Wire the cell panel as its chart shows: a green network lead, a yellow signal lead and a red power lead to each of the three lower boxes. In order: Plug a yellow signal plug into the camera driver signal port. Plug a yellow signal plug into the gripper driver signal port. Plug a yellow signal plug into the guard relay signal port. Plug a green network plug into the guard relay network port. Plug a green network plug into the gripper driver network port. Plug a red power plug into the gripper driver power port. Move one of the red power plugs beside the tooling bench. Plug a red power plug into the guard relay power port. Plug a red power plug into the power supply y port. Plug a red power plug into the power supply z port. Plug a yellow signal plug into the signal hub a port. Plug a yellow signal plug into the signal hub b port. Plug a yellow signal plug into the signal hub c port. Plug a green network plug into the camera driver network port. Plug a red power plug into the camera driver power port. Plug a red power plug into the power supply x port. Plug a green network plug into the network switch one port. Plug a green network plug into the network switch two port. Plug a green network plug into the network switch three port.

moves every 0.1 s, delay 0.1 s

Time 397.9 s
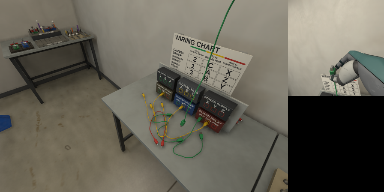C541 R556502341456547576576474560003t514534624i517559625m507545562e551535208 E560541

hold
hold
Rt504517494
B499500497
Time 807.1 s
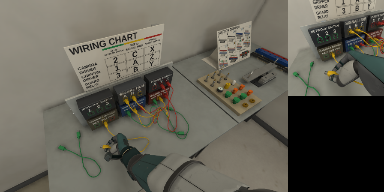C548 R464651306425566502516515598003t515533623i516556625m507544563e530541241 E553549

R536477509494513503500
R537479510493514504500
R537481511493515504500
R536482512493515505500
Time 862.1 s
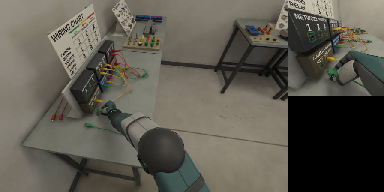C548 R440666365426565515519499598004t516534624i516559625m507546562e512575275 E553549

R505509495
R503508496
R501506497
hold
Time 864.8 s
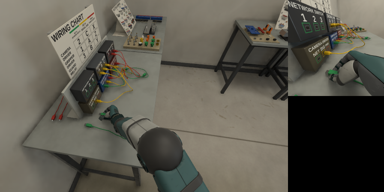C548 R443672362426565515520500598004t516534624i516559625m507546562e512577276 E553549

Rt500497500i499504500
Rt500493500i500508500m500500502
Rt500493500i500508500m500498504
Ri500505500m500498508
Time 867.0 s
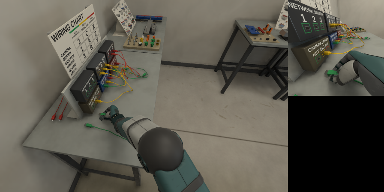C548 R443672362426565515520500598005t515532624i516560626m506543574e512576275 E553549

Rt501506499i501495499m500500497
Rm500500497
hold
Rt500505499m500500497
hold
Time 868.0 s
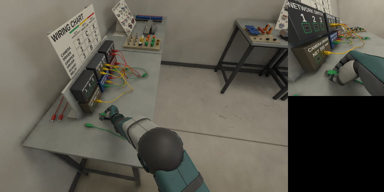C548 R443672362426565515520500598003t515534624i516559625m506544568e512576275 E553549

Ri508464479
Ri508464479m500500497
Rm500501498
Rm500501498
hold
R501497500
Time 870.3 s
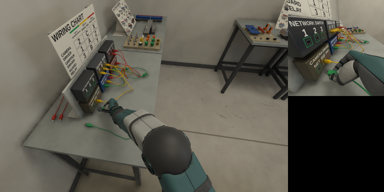C548 R443662366427567514521503598002t515535624i516559625m507545563e514571273 E553549

R501500501 B480501480
R502500501
hold
hold
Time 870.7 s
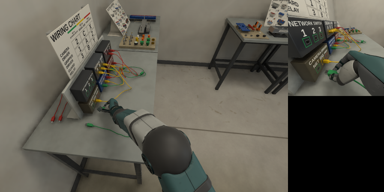C548 R444662366427567514521502598002t515535624i516559625m507545563e515571274 E553549

hold
B500500500
hold
hold
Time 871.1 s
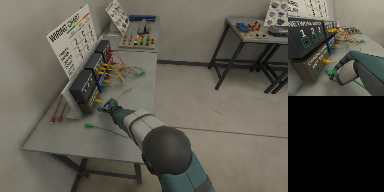C548 R444662366427567514521502598002t515535624i516559625m507545563e515571274 E553549

hold
hold
R500500501
R499500501501500500500
R497500502502500501500
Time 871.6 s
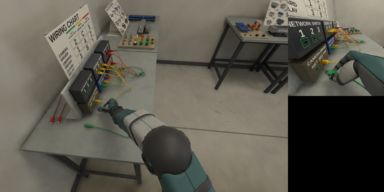C548 R444662366427567514521502598002t515535624i516559625m507545563e515571274 E553549

R496500503502499501500
R495500504
R495501503501499500500
R496500503502500501500
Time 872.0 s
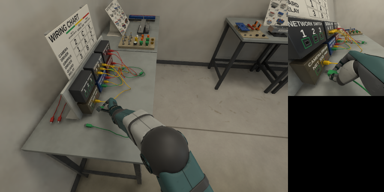C548 R442662367427566515520500598002t515535624i516559625m507545563e514573274 E553549

R496500504502500501500
R496500503
R495501502501499500500
R495500502
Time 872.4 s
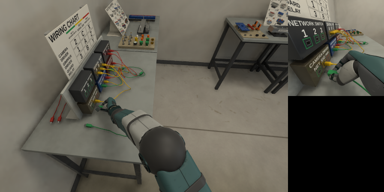C548 R440662369426565516520499598002t515535624i516559625m507545563e513575275 E553549

R495500502
R495500502
R494500502
R494501501
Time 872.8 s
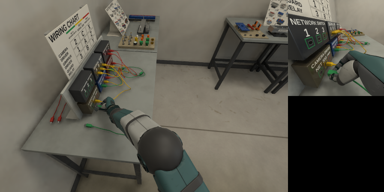C548 R438662370426565515519498598002t515535624i516559625m507545563e512576276 E553549

R495501501499500500500
R496500501
R496499501499500501500
hold
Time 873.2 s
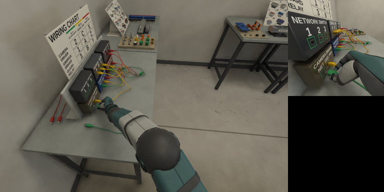C548 R436663370426565514518499598002t515535624i516559625m507545563e511578276 E553549

R499500500499500500500
hold
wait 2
R500499500
R499499500
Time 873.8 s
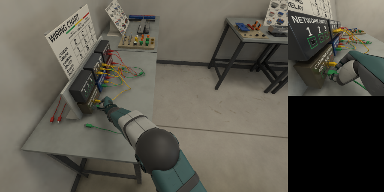C548 R435663370426565514519500598002t515535624i516559625m507545563e511578276 E553549

R498499500
hold
R499500499
hold
hold
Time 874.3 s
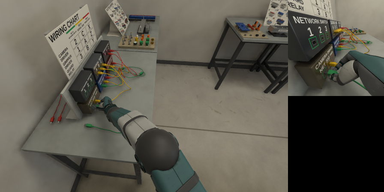C548 R434663370425565514518500598002t515535624i516559625m507545563e511579276 E553549

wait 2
R499500499
R498500499
hold
R499499500500500500500
R499500500
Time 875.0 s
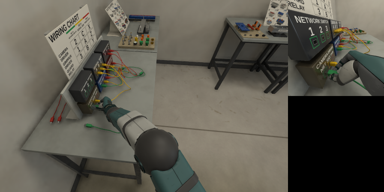C548 R434663370425565514518501598002t515535624i516559625m507545563e510579276 E553549

R499500500
R499499500
R498499500
R497499499
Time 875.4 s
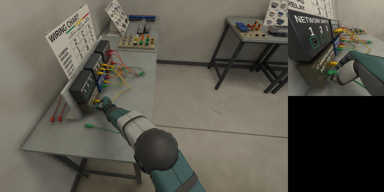C548 R433663370425565513518501598002t515535624i516559625m507545563e510579276 E553549

R497500499
R497500499
hold
R500500500500500500500
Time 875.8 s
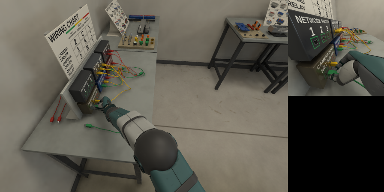C548 R433663370425565513518501598002t515535624i516559625m507545563e510579276 E553549

R500500499
hold
hold
hold
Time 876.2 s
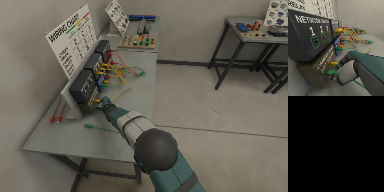C548 R433663370425565513518501598002t515535624i516559625m507545563e510579276 E553549

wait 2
R498500499
hold
R497500499
hold
R496500499
hold
R496500500
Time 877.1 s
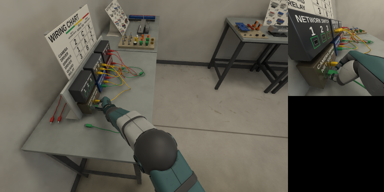C548 R432663370425565513518501598002t515535624i516559625m507545563e510580276 E553549

R496499500
R496499499
R496500499
hold
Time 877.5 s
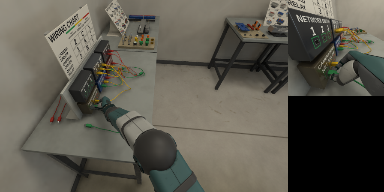C548 R432663370425565513518501598002t515535624i516559625m507545563e509580276 E553549

hold
Rt507536481
hold
hold
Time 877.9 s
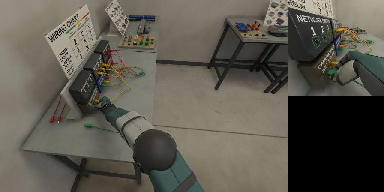C548 R432663370425565513518501598002t515535624i516559625m507545563e509580276 E553549

R496500499500500501500
hold
R496500498499501502500
R496499498498501503500
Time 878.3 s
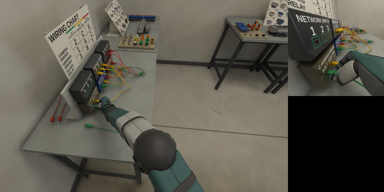C548 R432663370425564513518501598002t515535624i516559625m507545563e509580276 E553549

R495499499498501503500
R495500499499501502500
R494500499499501502500
R494500498
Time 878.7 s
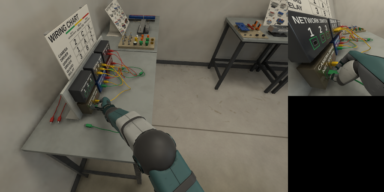C548 R431663370423562513521504598002t515535624i516559625m507545563e509580276 E553549

R493500498
R492500499500500501500
R492500499
R492500499
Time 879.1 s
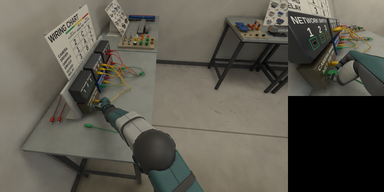C548 R431663370422561513521505598002t514536623i516559625m507545563e509581276 E553549

R491500499500499500500
R492500499
R493500499
hold
hold
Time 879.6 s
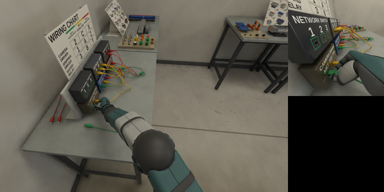C548 R430663370422561513521506598002t514536623i516559625m507545563e508581276 E553549

hold
Rt508535482
R495500499501499500500
R496500499501499499500
R497499498501499499500
R497499498501499499500
R498499497501499499500
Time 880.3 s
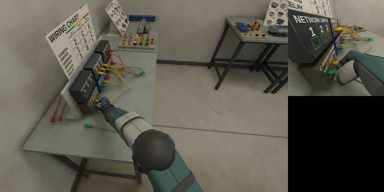C548 R430663370423562513520504598002t515536624i516559625m507545563e509581276 E553549

R499498497501499498500
R500499498501499498500
R500498498501499499500
R501498498501499499500
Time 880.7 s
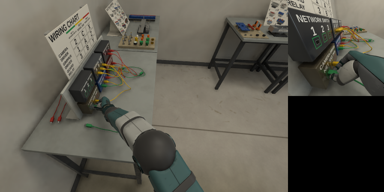C548 R431663370424564513519503598002t516535624i516559625m507545563e509580276 E553549

R502498498501499499500
hold
hold
hold
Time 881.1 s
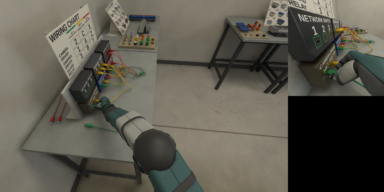C548 R431663370425564513518501598002t516535624i516559625m507545563e510580276 E553549

R500498498
R499498499t505528488i506471486
R499498499t502510497i502489497
Rt500499500i500501500
R499498498t500497500i499503500
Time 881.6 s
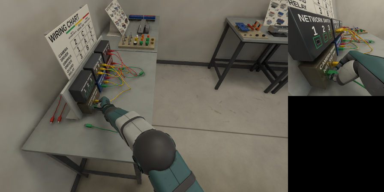C548 R431663370425564513518501598003t516534624i516560626m507545563e509580276 E553549

Rt500496499i499504499
Rt500491500i500508499m500498503
R500500500t499493500i500508499m500498505
Ri500504500m500499508
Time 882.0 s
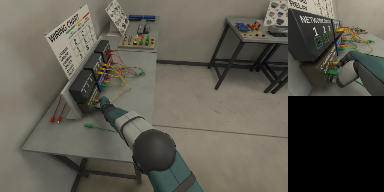C548 R431663370425564513518501598013t516528624i515567625m507544565e509580276 E553549

R501499500
R505496498i500498500m500501505
R511491497501501499500m500500502
R518486497i500499500m500500502
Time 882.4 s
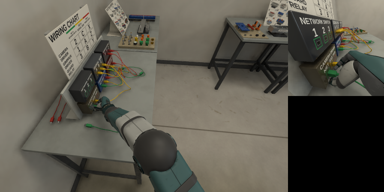C548 R432662370425564513518501598016t515525624i515569625m507543572e510579276 E553549

R524482498500502498500
R529480496500501496500
R531478494501500493500
R527479493501497489500m500500501
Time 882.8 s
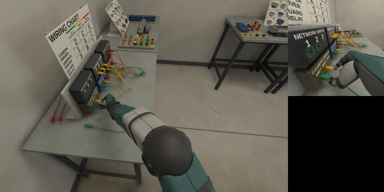C548 R442654368428567515520499598016t515525624i515569625m507543573e515571273 E553549

R522480493500494486500
R518483493500493485500
R518485493500492485500
R521487493502491485500
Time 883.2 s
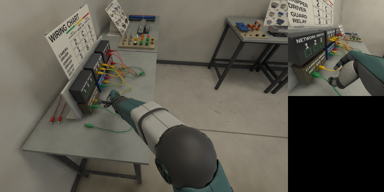C548 R452647365441580510511495599016t515525624i515569625m507543574e521561268 E553549

R524489493504491486500
R528491492505492487500
R532492492505492487500
R533493493505492486500
